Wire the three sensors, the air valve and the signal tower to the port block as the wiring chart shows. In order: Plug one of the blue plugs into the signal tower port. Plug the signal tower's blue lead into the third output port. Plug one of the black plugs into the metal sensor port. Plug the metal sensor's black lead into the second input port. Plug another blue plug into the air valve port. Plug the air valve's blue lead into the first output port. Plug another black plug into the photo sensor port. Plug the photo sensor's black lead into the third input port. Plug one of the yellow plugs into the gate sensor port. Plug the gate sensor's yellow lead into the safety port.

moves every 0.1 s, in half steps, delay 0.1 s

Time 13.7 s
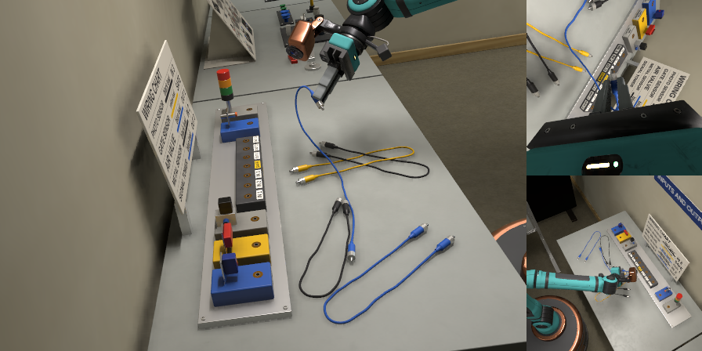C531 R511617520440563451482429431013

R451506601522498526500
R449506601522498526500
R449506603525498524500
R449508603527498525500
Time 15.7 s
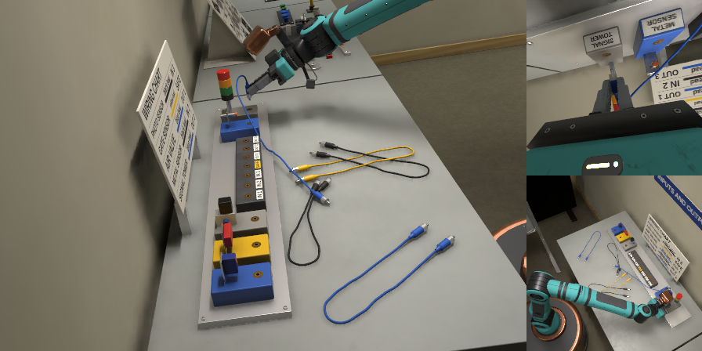C531 R472637590414551497504499400013

hold
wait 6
R501498498
R501502498
R498508499
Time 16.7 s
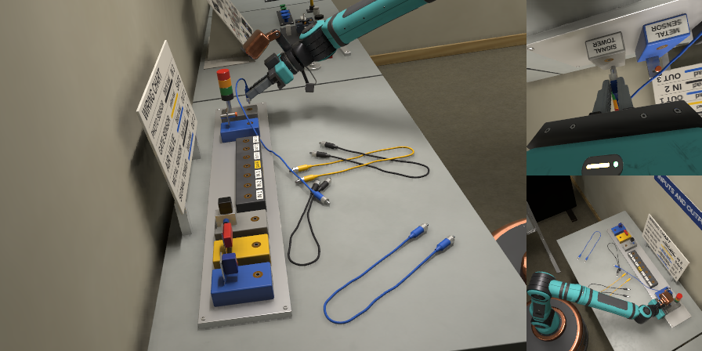C531 R472638591414551497504499400013

R499512502
R499514502
R499512502
R500510500
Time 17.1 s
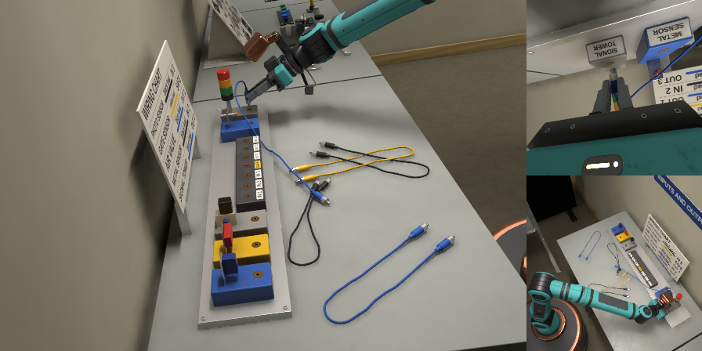C531 R471640591414551497503499400013

R501510498
R503508499
R503508499
R503506499
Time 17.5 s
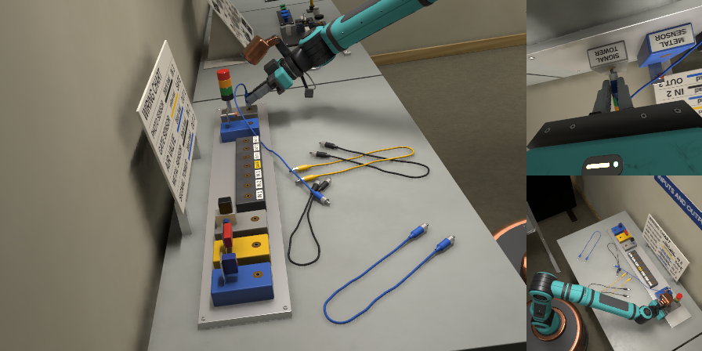C531 R471642591414551497504500400013

R503508499
R503508499
R503508499500500500500
R503508499
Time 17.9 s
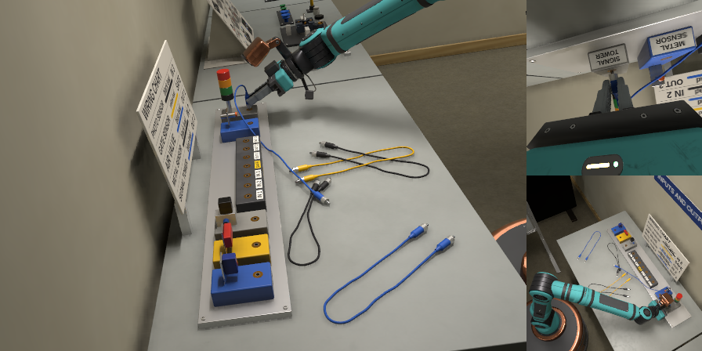C531 R471643591414550497503500400013

R503508499
hold
hold
hold
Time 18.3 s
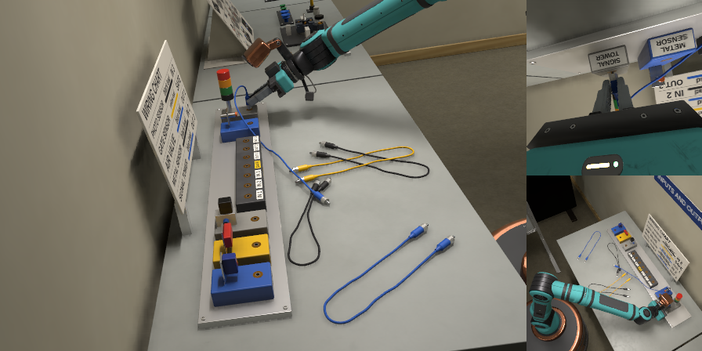C531 R471644591413549497503500400013

R503506499
R503508499
R503510499
R503512499
R503510499
R503510499
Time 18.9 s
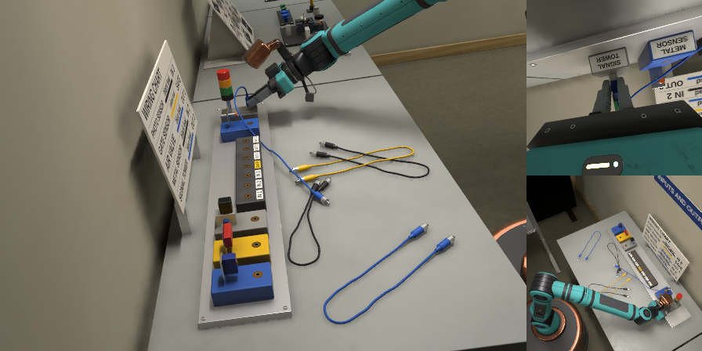C531 R471644591413549497503500400013

R503510499
hold
hold
hold
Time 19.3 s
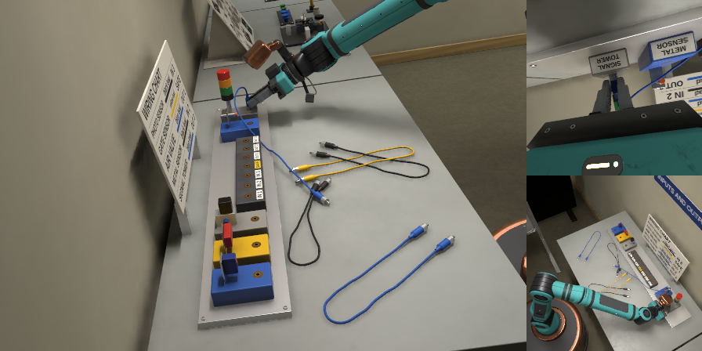C531 R471645591413549497503500400013

R503506499
R503502499
R503496499
R503494499
R503492499
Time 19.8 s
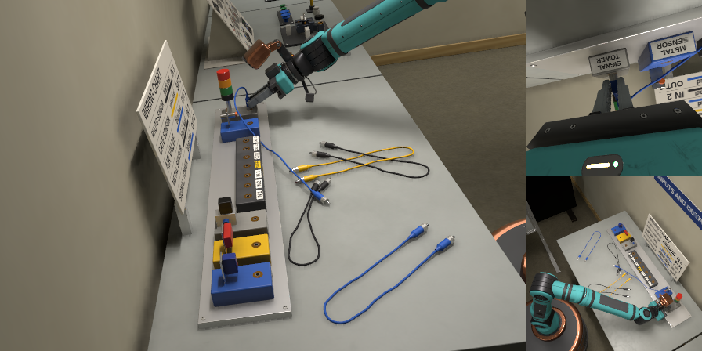C531 R471645591413550497503500400013

hold
hold
hold
hold
R503496499
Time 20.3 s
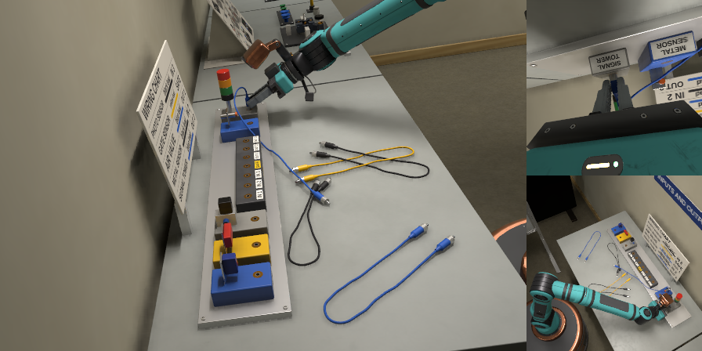C531 R471645591414551497503500400013

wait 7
R503496499500500500515
hold
hold
hold
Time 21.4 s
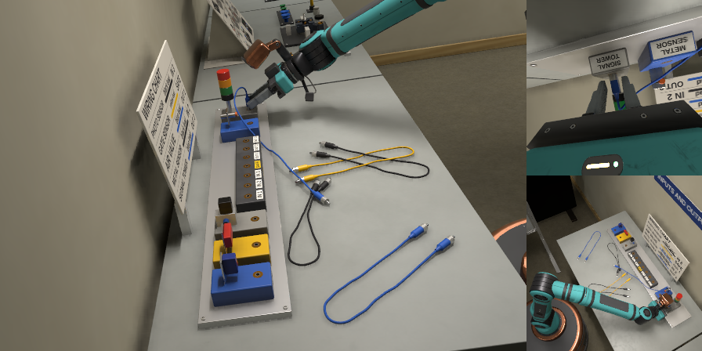C531 R471644591414551497503500400028

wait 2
R511490498
R527480497
R553462490
R574446479
R583438461492498499500
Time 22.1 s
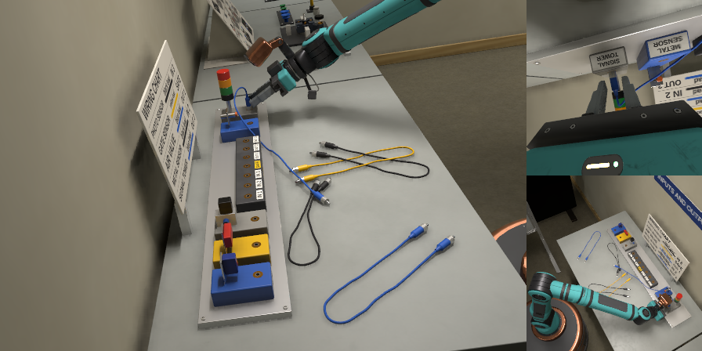C531 R475642590414550497503499400028

R583436444482494496500
R574442427469492491500
R566450416463490486500
R557456410458488480500
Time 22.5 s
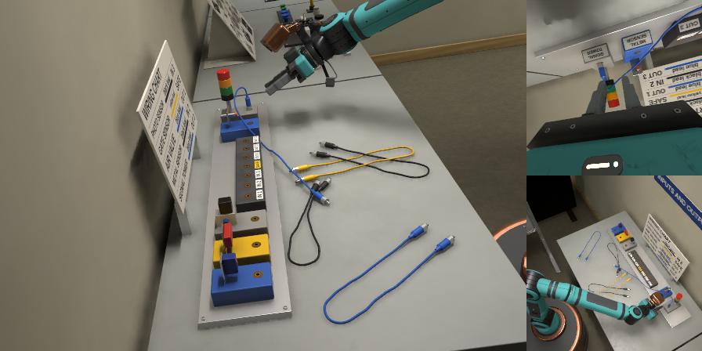C531 R486633583415551491505492400028

R549464409458488476500
R541468408459490474500
R537474407460492470500
R533478408461492466500
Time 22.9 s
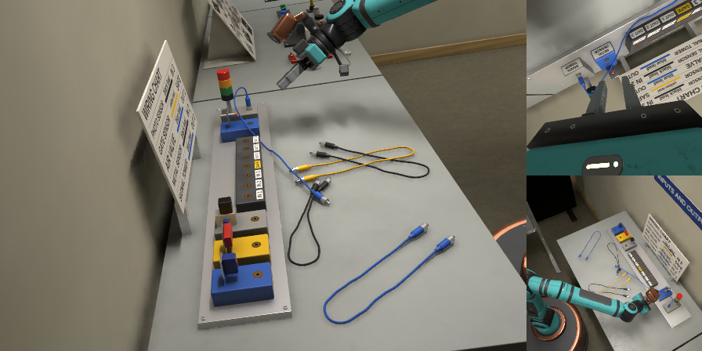C531 R495627568423557473508467406028

R532482409462494464500
R527488412465496461500
R522492412468496460500
R520496413473498458500
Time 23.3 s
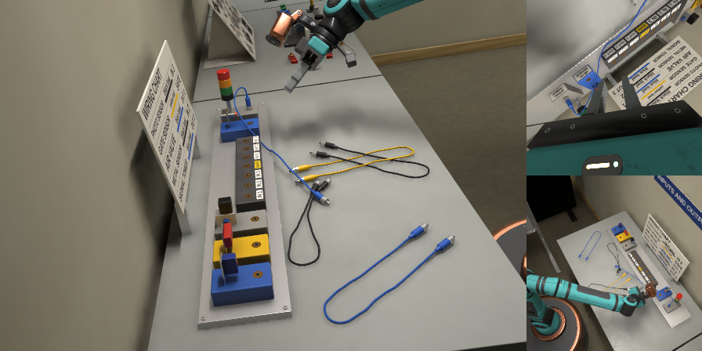C531 R499625554435564459503448415028

R520498413476500457500
R519502415478502456500
R517502415481504454500
R514504418483506453500
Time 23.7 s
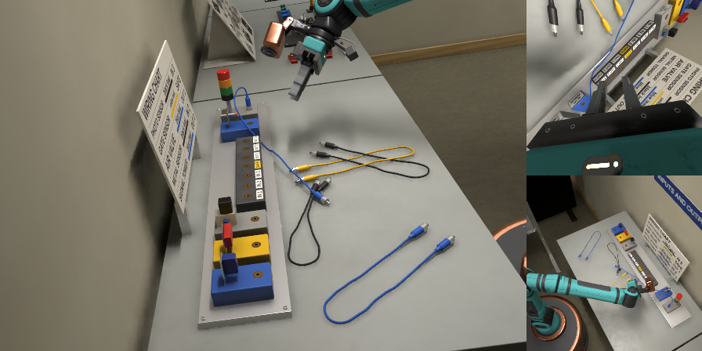C531 R501625542449570451491439421028

R512506417486508452500
R513508419490508452500
R513508419493510450500
R514510422497510452500
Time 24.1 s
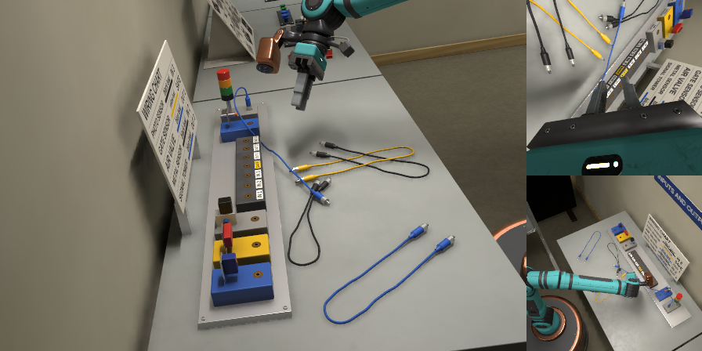C531 R503626529466577446472437427028

R512514423499512452500
R511516425503514452500
R506520427507516453500
R505522425509516454500
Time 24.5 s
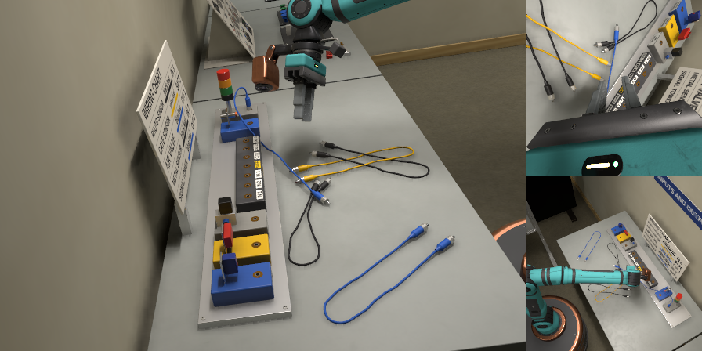C531 R505629516486584448449448431028

R505526425512518456500
R503528424514518456500
R504528427516520457500
R503532430519520460500
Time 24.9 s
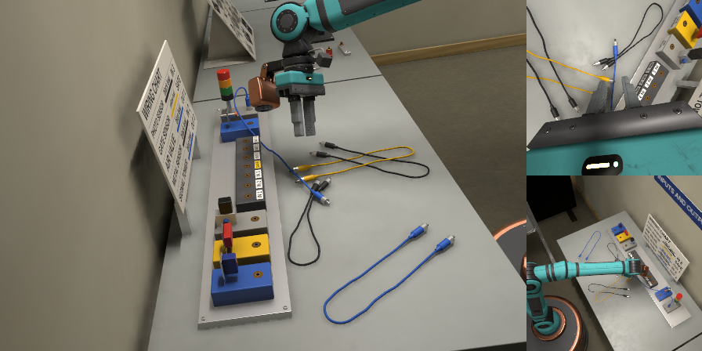C531 R505633506500588453434464434028

R506538432521522461500
R507546434524522464500
R509552437523520466500
R508550450517514477500
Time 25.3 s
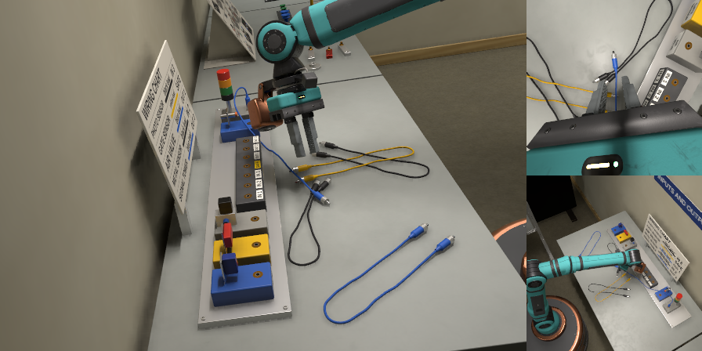C531 R505640494516591463420490441028

R510542463509508486500
R510526480
R506514489
hold
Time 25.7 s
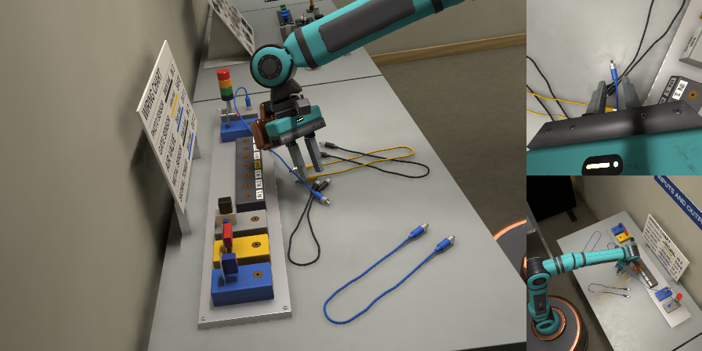C531 R506647488522592467417500444028

hold
R503498499
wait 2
R503500497
R506504496
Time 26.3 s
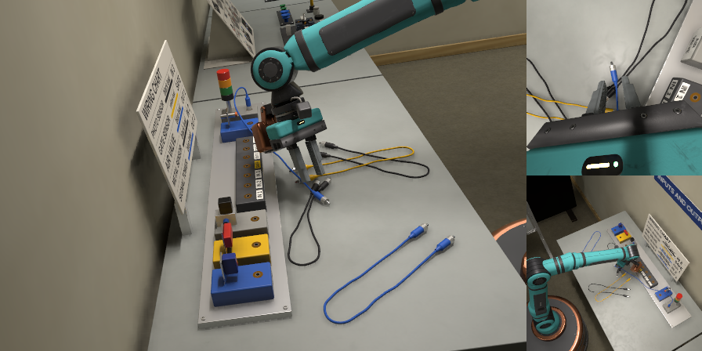C531 R506647488522592467417500444028

R506508496
R507512494
R507512494
R507514494
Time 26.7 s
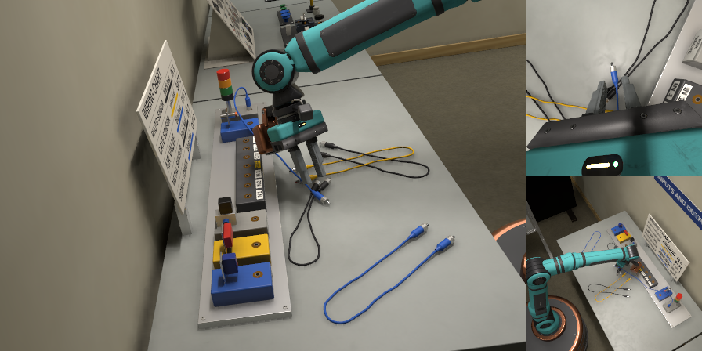C531 R507648488522592467417500444028

R507512494
R507512494
R507512494
R507514494
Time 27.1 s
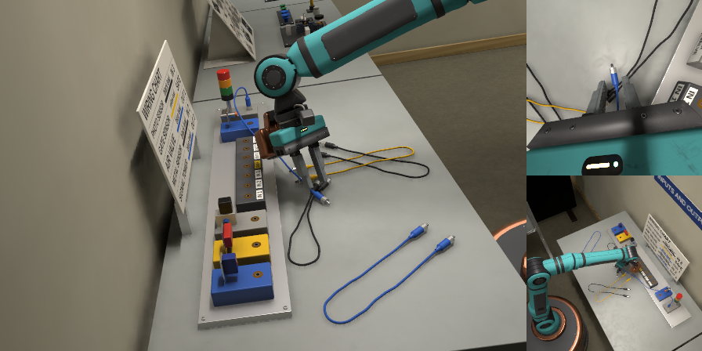C531 R508651487522592467417500444028

R507514494
R507514494
R507512494
R507512494
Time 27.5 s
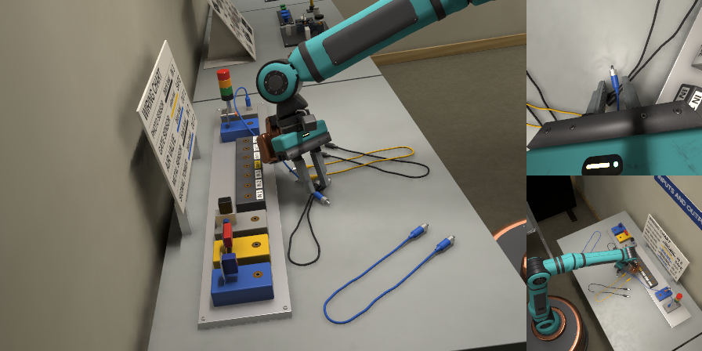C531 R508653486522592467417500444028

R507510494
R507510494
R507510494
R507510494
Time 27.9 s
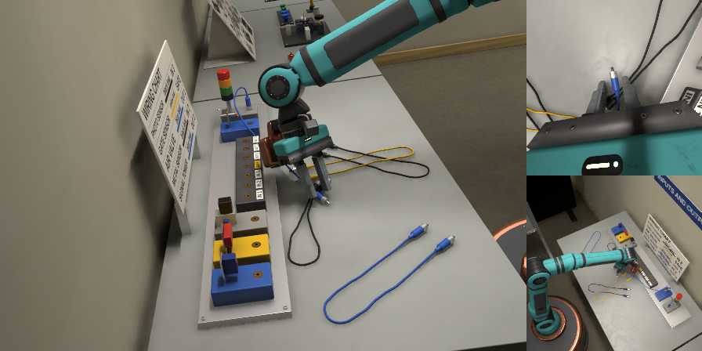C531 R509655485522592467417500444028

R507510494
hold
hold
hold
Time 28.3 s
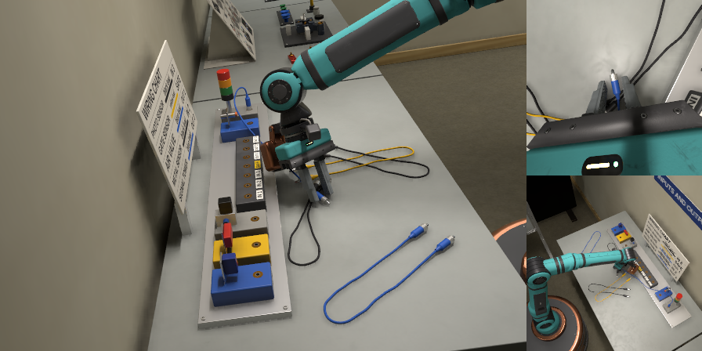C531 R510657484522592467417500444028

hold
R500498500500500500472
hold
hold
R503496499
